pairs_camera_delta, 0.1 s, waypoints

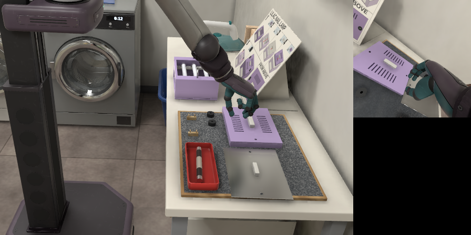R 185 -15 1176, -2 86 50, 100 2 1, 24, tips 15 27 124, 24 67 125, 6 66 125, -9 40 66, -21 39 59. Base. Camera 685, 5 -86 -50

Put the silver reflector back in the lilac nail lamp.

position x=+32 y=+94 z=-94 rotation rx=-0.2 ry=+0.2 rz=+0.2 grip=+1 thumb thumb_x=+0 thumb_y=+0 thumb_z=+0 index index_x=+0 index_y=+0 index_z=+0 middle middle_x=+0 middle_y=+0 middle_z=+0 ring ring_x=+0 ring_y=+0 ring_z=+0 little little_x=+0 little_y=+0 little_z=+0 | base forward=+0 left=+0 turn_left=+0.0
